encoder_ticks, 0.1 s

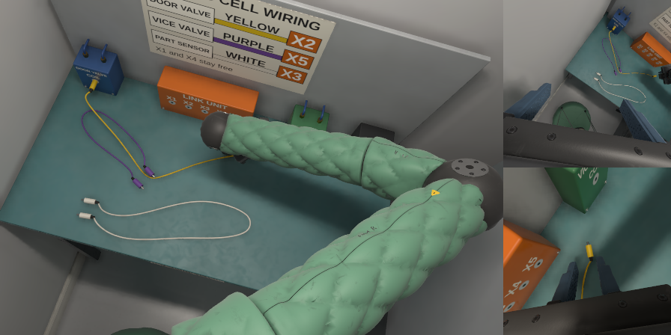R joints -7 83 -31 116 40 -77 131, 468 -664 93, 2 -46 -89, -100 -4 0, 30. L joints 170 -5 -146 145 30 -2 -16, 466 -29 528, 36 -24 -90, -36 -93 11, 110. Torso joints 935. Camera 132 -349 1106, 25 -27 -93, -49 -87 12
1966,2989,1697,3367,2506,1173,3542,30,3981,1988,387,3693,2393,2023,1862,110,935

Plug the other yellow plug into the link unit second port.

1961,2976,1692,3348,2495,1182,3540,30,3981,1988,387,3693,2393,2023,1862,110,935
